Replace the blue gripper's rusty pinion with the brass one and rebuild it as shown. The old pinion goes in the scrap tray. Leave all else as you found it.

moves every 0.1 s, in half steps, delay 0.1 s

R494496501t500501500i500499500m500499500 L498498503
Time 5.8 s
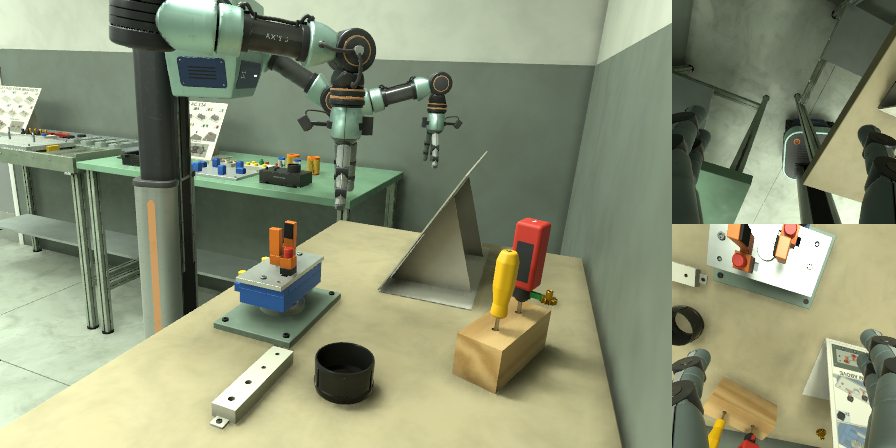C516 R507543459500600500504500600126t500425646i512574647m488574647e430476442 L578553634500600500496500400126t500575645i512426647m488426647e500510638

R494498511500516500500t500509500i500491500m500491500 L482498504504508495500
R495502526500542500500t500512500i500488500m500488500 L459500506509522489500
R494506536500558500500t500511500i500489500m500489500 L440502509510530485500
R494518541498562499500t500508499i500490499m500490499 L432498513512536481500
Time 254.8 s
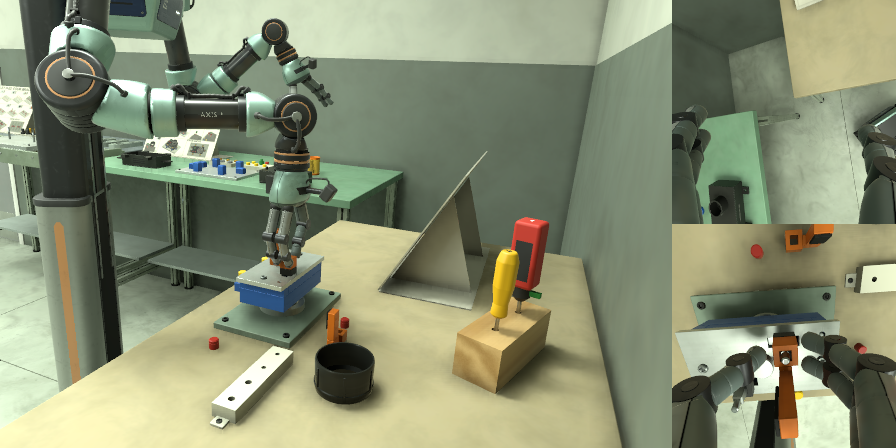C516 R486568447500600498462498408030t500476646i512523647m488523646e407505433 L484517611547588507448533421126t500576645i512426647m488426647e393513608

R525470484502440501500
R539494477502426501500
R545518472502422501500
R546528470500422500500
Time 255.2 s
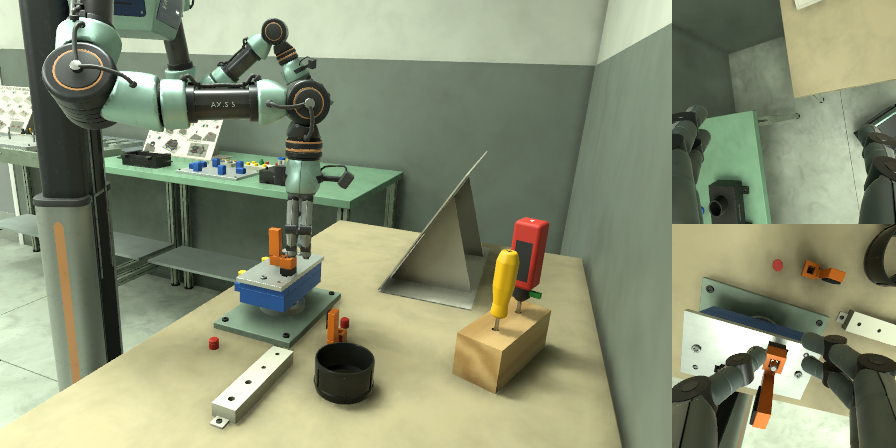C516 R492565443500600499505499400030t500476646i512523647m488523646e412503430 L484517611547588507448533421126t500576645i512426647m488426647e393513608

R546528470500422500500
R546524467500420500500
R546522465501420498500
R539530467501420498500
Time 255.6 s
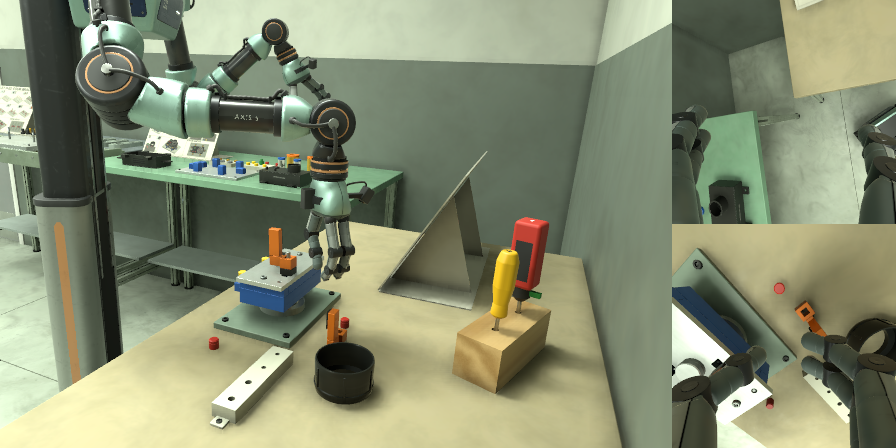C516 R503571436500600499559500419030t500476646i512523647m488523646e422503434 L484517611547588507448533421126t500576645i512426647m488426647e393513608

R528538474500424500500
R514540486500438500500
R505534494498456499500
R498520499498476499500
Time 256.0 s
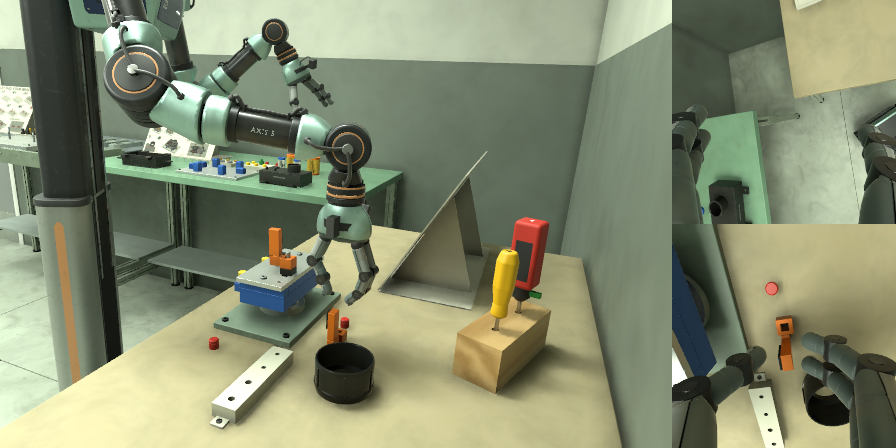C516 R508579431500600500591500458030t500476646i512523647m488523646e431502437 L484517611547588507448533421126t500576645i512426647m488426647e393513608

hold
hold
hold
R500514503
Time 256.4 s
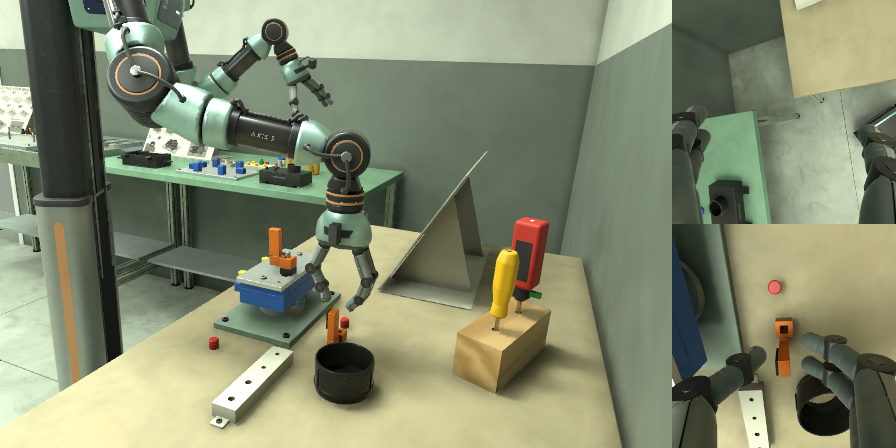C516 R508581431500600500593500464030t500476646i512523647m488523646e431503438 L484517611547588507448533421126t500576645i512426647m488426647e393513608

R501532506
R499540504
R498542503
R497540500
